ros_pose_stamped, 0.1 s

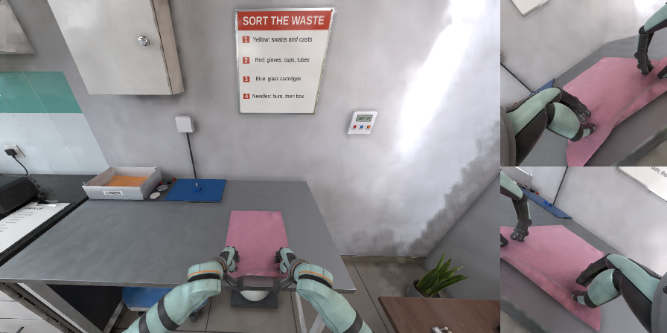R 442 -86 17, 18 26 -95, 98 0 19, 13, tips 12 27 104, 17 52 105, 3 52 105. L 440 60 17, 17 -26 -95, -98 0 -17, 12, tips 13 -28 104, 17 -52 105, 3 -51 105. Base. Head 1 27. Camera 108 2 599, 87 2 -50, 2 -100 0
right_pose: {position: {x: 0.4421, y: -0.0857, z: 0.0168}, orientation: {x: -0.688, y: -0.707, z: -0.161, w: 0.027}}
right_gripper: {position: 0.0127}
right_thumb: {thumb_x: 0.0123, thumb_y: 0.0267, thumb_z: 0.1041}
right_index: {index_x: 0.0174, index_y: 0.0518, index_z: 0.1055}
right_middle: {middle_x: 0.0034, middle_y: 0.0522, middle_z: 0.1051}
left_pose: {position: {x: 0.4402, y: 0.0603, z: 0.0171}, orientation: {x: 0.690, y: -0.707, z: 0.152, w: 0.029}}
left_gripper: {position: 0.0116}
left_thumb: {thumb_x: 0.0130, thumb_y: -0.0277, thumb_z: 0.1038}
left_index: {index_x: 0.0173, index_y: -0.0524, index_z: 0.1054}
left_middle: {middle_x: 0.0032, middle_y: -0.0513, middle_z: 0.1054}
base: {forward: 0.0000, left: 0.0000, turn_left: 0.000}
head: {pan: 0.025, tilt: 0.473}

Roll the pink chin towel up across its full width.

right_pose: {position: {x: 0.4430, y: -0.0857, z: 0.0205}, orientation: {x: -0.685, y: -0.708, z: -0.172, w: 0.016}}
right_gripper: {position: 0.0132}
right_thumb: {thumb_x: 0.0123, thumb_y: 0.0262, thumb_z: 0.1041}
right_index: {index_x: 0.0174, index_y: 0.0523, index_z: 0.1055}
right_middle: {middle_x: 0.0034, middle_y: 0.0523, middle_z: 0.1050}
left_pose: {position: {x: 0.4418, y: 0.0608, z: 0.0197}, orientation: {x: 0.689, y: -0.707, z: 0.156, w: 0.025}}
left_gripper: {position: 0.0127}
left_thumb: {thumb_x: 0.0130, thumb_y: -0.0267, thumb_z: 0.1041}
left_index: {index_x: 0.0173, index_y: -0.0522, index_z: 0.1054}
left_middle: {middle_x: 0.0031, middle_y: -0.0516, middle_z: 0.1051}
base: {forward: 0.0000, left: -0.0002, turn_left: 0.000}
head: {pan: 0.027, tilt: 0.474}
